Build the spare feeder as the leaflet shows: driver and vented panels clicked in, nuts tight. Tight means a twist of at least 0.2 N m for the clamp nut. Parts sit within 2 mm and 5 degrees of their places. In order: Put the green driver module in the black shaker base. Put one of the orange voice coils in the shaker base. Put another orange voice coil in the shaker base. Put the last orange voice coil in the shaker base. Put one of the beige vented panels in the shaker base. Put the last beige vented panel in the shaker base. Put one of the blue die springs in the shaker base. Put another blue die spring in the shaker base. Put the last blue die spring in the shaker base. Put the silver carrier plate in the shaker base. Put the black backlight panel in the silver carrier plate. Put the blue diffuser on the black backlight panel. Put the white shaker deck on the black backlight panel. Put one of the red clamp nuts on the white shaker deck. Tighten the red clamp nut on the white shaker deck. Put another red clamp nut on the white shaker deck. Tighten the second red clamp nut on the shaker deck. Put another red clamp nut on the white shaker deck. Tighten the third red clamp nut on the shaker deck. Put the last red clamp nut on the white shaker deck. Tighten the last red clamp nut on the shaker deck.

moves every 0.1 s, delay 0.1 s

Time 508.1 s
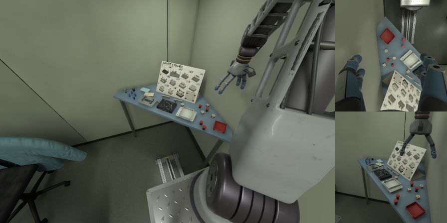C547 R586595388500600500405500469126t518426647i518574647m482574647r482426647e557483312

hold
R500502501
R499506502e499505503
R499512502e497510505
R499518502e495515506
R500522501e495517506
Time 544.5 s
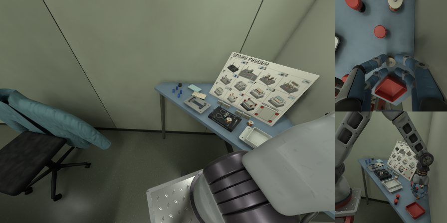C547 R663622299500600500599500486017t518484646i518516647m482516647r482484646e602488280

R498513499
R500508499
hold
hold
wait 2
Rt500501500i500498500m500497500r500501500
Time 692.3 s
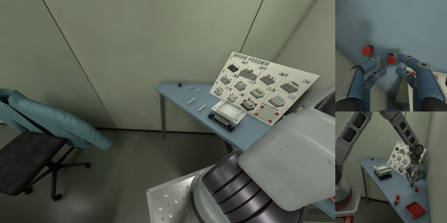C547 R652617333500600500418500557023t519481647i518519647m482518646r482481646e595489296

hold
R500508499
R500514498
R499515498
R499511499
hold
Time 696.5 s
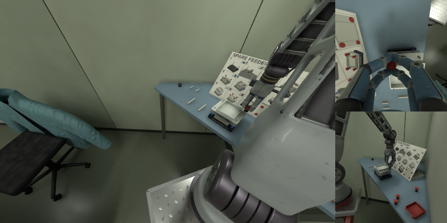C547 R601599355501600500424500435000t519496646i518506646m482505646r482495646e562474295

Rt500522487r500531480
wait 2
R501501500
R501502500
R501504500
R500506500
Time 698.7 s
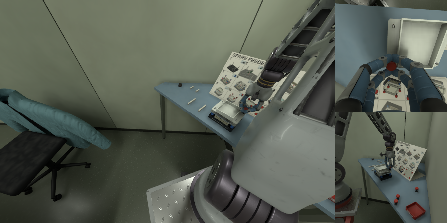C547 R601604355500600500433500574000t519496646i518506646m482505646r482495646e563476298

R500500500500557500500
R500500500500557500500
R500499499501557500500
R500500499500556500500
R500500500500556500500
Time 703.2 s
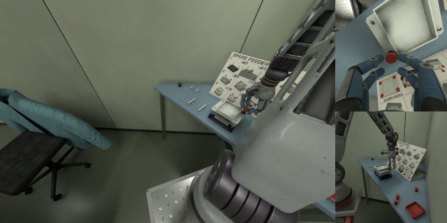C547 R605603357500600500464500593031t518477646i518523646m482523646r482477646e565476299

R495500506500445500500
R493500505500444500500
R492500504500444500500
R492500503500445500500
R493500502500445500500
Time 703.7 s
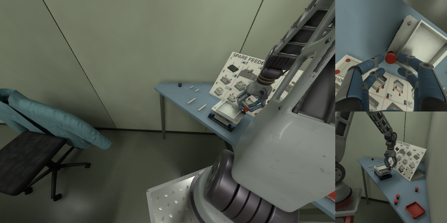C547 R602603359500600500402500519031t518477646i518523646m482523646r482477646e564477300

R492501500500444500500
R492501497500444500500
R492500495500448500500
R495500497500467500500
R498500499500487500500
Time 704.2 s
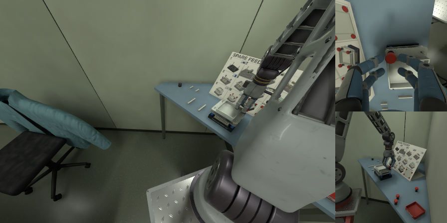C547 R598603358500600500428500430031t518477646i518523646m482523646r482477646e562476299

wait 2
Rt500501500i500499500m500499500r500501500
R501499500t500504500i500495500m500495500r500505500
hold
Rt500504500i500495500m500495500r500505500
Rt500504500i500495500m500495500r500505500
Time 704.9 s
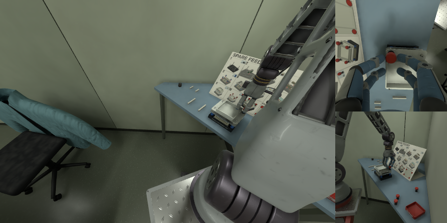C547 R598603358500600500432500427024t518480646i518520647m482520647r482480646e562476299

R500500500500504500500t500499500i500500499m500495500r500505500
R503500502500523500500t500503499i500494498m500495498r500504498
R506501504500544500500t500508497i500488496m500491496r500509496
R508501504500555500500t500512496i500483494m500487494r500513494
R509500502500558500500
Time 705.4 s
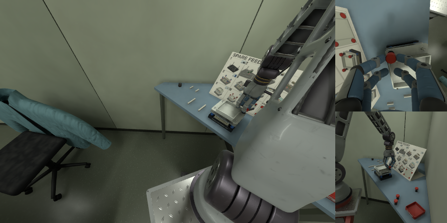C547 R599603359500600500412500452021t518482646i518518646m482512645r482488645e563476300

R510499500500558500500t500512496i500483494
R509499498500557500500
R508499497500557500500
R507500495500558500500i500482493
R506500494500558499500
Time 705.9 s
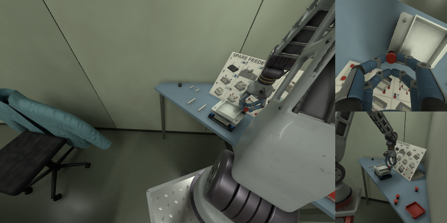C547 R603603359500600500415500552020t518483646i518518646m482506642r482494642e565477300

R505499492500557499500
R503499491500557500500
R501500491500558500500
R499500491500558500500
R498500491500557500500
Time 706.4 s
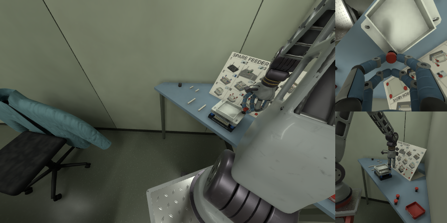C547 R605603355500600500503500600020t518483646i518518646m482506642r482494642e565476298

R496500491500557500500
R494500492500557500500
R493500494500558500500
R492500495500558500500
R491500497500557500500
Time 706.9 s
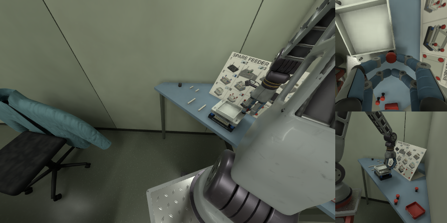C547 R603603351500600500588500548020t518483646i518518646m482506642r482494642e564475295

R490500499500557501500
R491499501500558501500
R492499502500558500500
R493499504500557500500
R493499506500557500500
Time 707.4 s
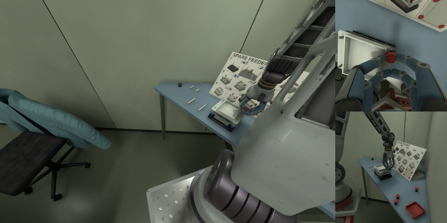C547 R598603351500600500585500448020t518482647i518517646m482506642r482494642e561474295

R495499507500558500500
R497499508500558500500
R499499509500557500500
R500500509500554500500
R500500506500535500500
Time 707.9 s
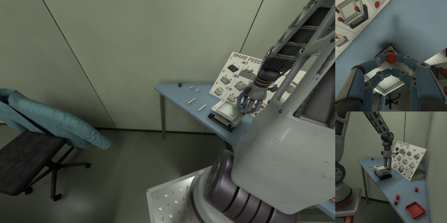C547 R596603355500600500498500400020t518482647i518517646m482506642r482494642e561475297

hold
hold
hold
R500500500500496500500t500506498i500492497m500497499r500503499
R500501499500489500500t499500500i500499500m500499500r500501500
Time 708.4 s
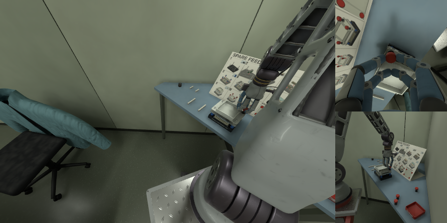C547 R596603357500600500468500405019t518482647i518517646m482506642r482494642e561475298

R499501496500471500500t500499500i500501500m500501500r500499500
R498500494500454500500
R500500492500445500500t500499500m500501500r500499500
R503500492500443500500t500498500i500500499m500501500r500499500
R505500492500443500500t500495500i500503500m500506501r500494501
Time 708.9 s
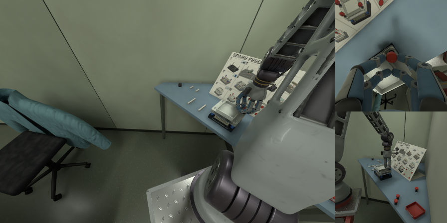C547 R596603354500600500526500403024t518481647i518521647m482507643r482492643e561475297

R506500492500443500500i500505500m500511502r500489502
R506500493500443500500t501498500i500504500m500512503r500488503
R507501495500443500500i500501500m500510503r500491503
R508501498500443500500r500494502
R509500500500443500500
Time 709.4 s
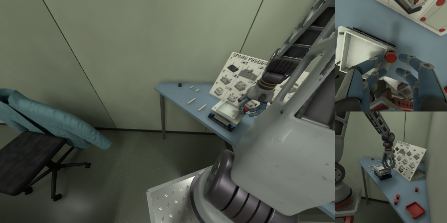C547 R599604351500600500596500473032t518476647i518525647m482520646r482480646e562474295

R509499501500443500500m500502500
R508499503500443500500r500499500
R507500505500444500500
R506501506500444500500
R505501507500443499500
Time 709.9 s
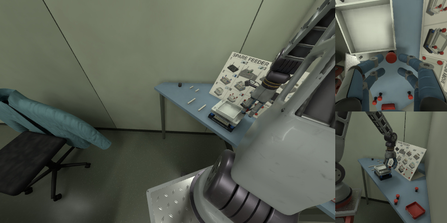C547 R604603352500600500572500569032t519476647i518524647m482523646r482477646e564475296

R504500508500443499500
R502500508500443500500
R500500509500443500500
R497500509500443500500
R495500508500443500500
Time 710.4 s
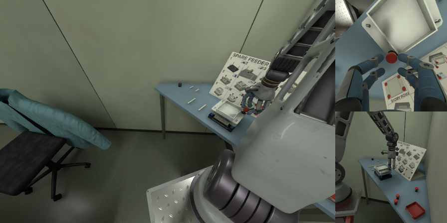C547 R605604356500600500477500597032t519476647i518524647m482523646r482477646e566477299

R494500506500444500500
R493500505500444500500
R492499504500443500500
R492499503500443500500
R492500502500443500500
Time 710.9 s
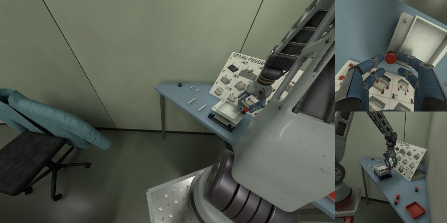C547 R602603359500600500405500531032t519476647i518524647m482523646r482477646e564477300

R492501500500443500500
R492501498500444500500
R493500496500447500500
R496500497500466500500
hold
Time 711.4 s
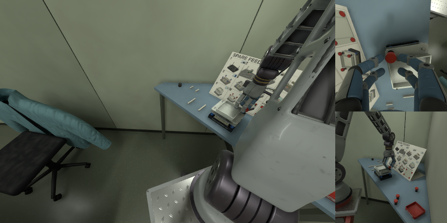C547 R598604359500600500424500435032t519476647i518524647m482523646r482477646e563476300

R500500499500498500500
hold
R500500500
Rt500502500i500498500m500499500r500501500
Rt500506500i500495500m500496500r500505500
R500500501
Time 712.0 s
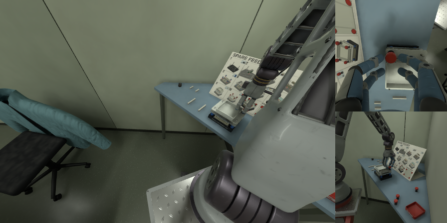C547 R597604358500600500432500427029t519478647i518523647m482523646r482477646e562476299

Rt500506500i500495500m500496500r500505500
Rt500500499i500495500m500496500r500505500
Ri500500499m500496500r500505500
Ri500500499m500496500r500503500
Rt500506499i500493498m500496499r500504499
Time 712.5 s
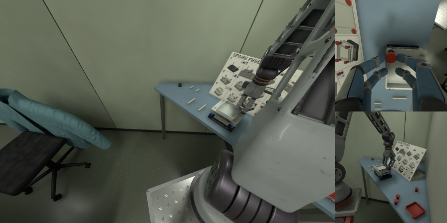C547 R597604358500600500432500427024t519480646i518520647m482517646r482485647e562476299

Rt500510497i500486496m500491496r500509496
Rt500513496i500481494m500487494r500514494
R501500500500504500500i500482493
R504500502500523500500t500513495i500482493
R507501503500544500500
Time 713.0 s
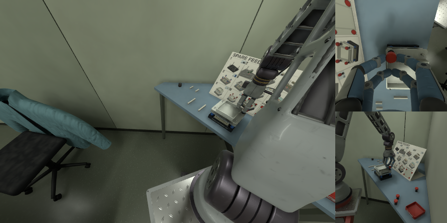C547 R598604359500600500428500431020t519483646i518518646m482507642r482495643e562476300

R508500502500555500500
R509500501500558500500
R509500499500558500500
R508500497500558500500
R508500496500557500500
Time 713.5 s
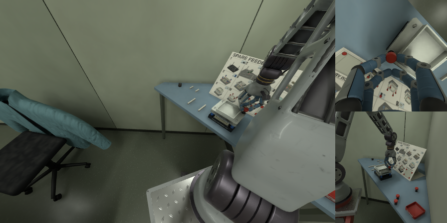C547 R602604359500600500403500523020t518483646i518518646m482507642r482495643e564477301

R507500495500557500500
R506500493500558500500
R504500492500558500500
R502500491500557500500
R501500491500557500500
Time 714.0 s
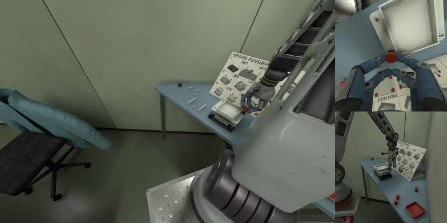C547 R605604356500600500472500596020t518483646i518518646m482507642r482495643e566477299

R499499491500558500500
R497499492500558500500
R495500493500557500500
R493500494500557500500
R492499496500558500500
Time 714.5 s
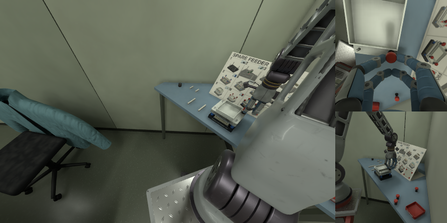C547 R604604352500600500568500573020t518483646i518518646m482507642r482495643e565475297

R491499498500558500500
R491500499500557500500
R491500501501557500500
R492500503501558500500
R493499505500558500500
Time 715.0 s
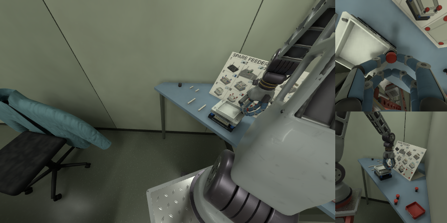C547 R599604351500600500597500477020t518483646i518518646m482507642r482495643e562474295

R494499506500558500500
R495499507500557500500
R497499508501557500500
R499499509501558500500
R500499509500558500500
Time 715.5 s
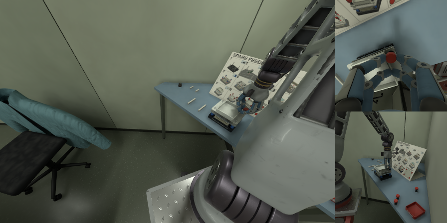C547 R596604354500600500529500404020t518483646i518518646m482507642r482495643e561475296

R502500509500554500500
R502500506500534500500
R502500503500513500500
hold
hold
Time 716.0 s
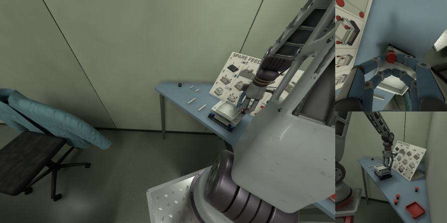C547 R597604357500600500468500405019t518483646i518518646m482507642r482495643e562475298

R501500499500496499500t500509497i499486496m500496499r500504499
R500500498500489499500t500503499i500495499m500499500r500501500
R500499495500471500500t500499500i500501500m500501500r500499500
R500499492500453500500
R501499491500444500500
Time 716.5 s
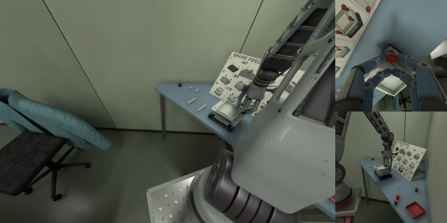C547 R597604355500600500496500400023t518481647i518520647m482508643r482494643e561475298

R502500491500443500500t500500499i500501500m500501500r500499500
R505500492500444500500t500498500i500503500m500503500r500497500
R506500493500444500500t500495500i500505500m500509502r500491502
R507501495500443500500t500494500i500503500m500511503r500487503
R507501496500443500500t500497500m500510503r500488503
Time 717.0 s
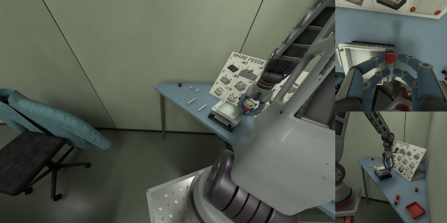C547 R599603351500600500583500445030t518477647i518523647m482514644r482488644e562474295

R508500498500443500500t500501500m500507502r500492502
R509500500500443500500t500502500r500495501
R509501502500443500500t500501500
R508501503500443500500
R507500504500443499500m500501500
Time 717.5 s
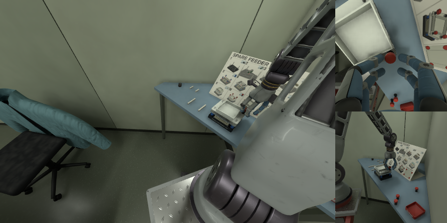C547 R603604351500600500590500544031t518477647i518524647m482522646r482477647e564475296

R507500506500443499500
R506499508500444500500
R504499508499444500500
R501500508500443500500
R500500509500443500500
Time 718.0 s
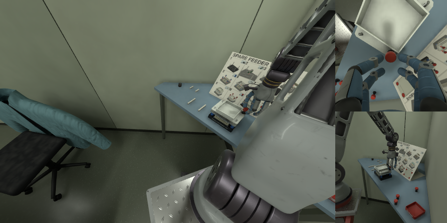C547 R606604355500600500509500600031t518477647i518524647m482523646r482477647e566476298

R499499509500443500500
R497499508500443500500
R495500507500444500500
R493500506500444500500
R492500504500443500500
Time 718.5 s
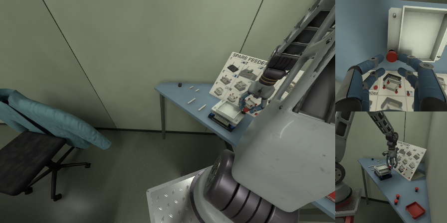C547 R604603359500600500419500559031t518477647i518524647m482523646r482477647e566477300

R492500502500443500500
R492500501500443500500
R491500499500444500500
R491500497500444500500
R493500496500447500500
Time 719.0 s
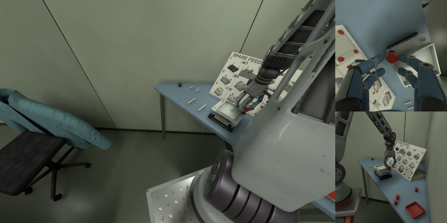C547 R600603359500600500408500461031t518477647i518524647m482523646r482477647e564477300

R496500498500466500500
R499500499500487500500
R500500500
hold
hold
R498501500
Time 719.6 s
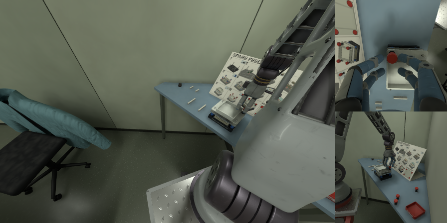C547 R598603359500600500431500427031t518477647i518524647m482523646r482477647e562476299

R497501499
R498501499
hold
hold
Rt500503500i500496500m500497500r500504500
Rt500505500i500495500m500495500r500505500
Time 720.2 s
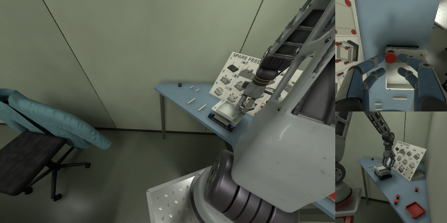C547 R597604358500600500431500428031t518477647i518524647m482523646r482477647e562476299

Ri500495500r500505500
Rt500505500i500494500m500495500r500505500
Rt501500500i500494500m500495500r500505500
Rt500501500i500498499m500499500r500501500
Rt500506498i500492497m500494498r500506498
